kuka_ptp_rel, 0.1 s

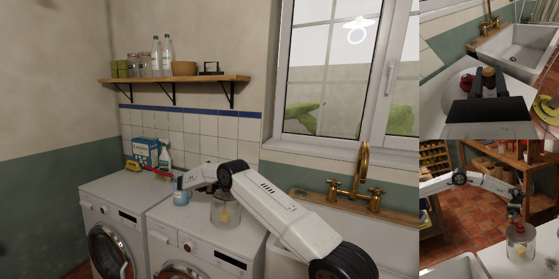R joints 23 68 53 -71 107 -53, 533 -367 228, -74 -66 -12, -66 75 -3, 20. Camera 158 400 647, 50 -83 -24, -86 -52 0

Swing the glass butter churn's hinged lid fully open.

PTP_REL {A1 0.77, A2 -4.00, A3 3.99, A4 2.95, A5 -3.83, A6 2.16}
GRIP(0.0)
